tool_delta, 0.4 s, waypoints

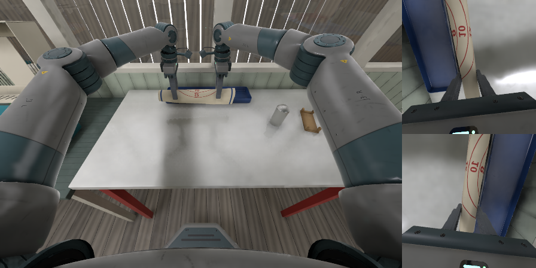R 90 395 629, 0 100 0, -1 0 100, 44. L -134 398 623, 0 100 0, 1 0 -100, 44. Base. Head 0 49. Camera 1336, 0 76 66, 100 0 0

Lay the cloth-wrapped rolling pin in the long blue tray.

R501501500500500500492 L501500499500500500492 B513494500
